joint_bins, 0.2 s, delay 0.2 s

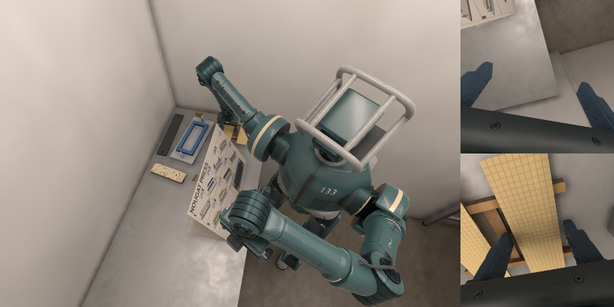R joints -4 121 -110 120 -78 -13 -50, -90 -541 22, -15 -9 -98, 48 -88 0, 66. L joints 122 2 -77 64 -65 115 -109, 415 -28 455, 0 0 -100, 0 100 0, 110. Torso joints 446. Base. Camera 549 47 1073, -41 -37 -83, -67 74 0

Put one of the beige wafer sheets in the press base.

129 128 128 128 126 129 129 134 128 128 128 128 128 128 128 255 128 128 128 128
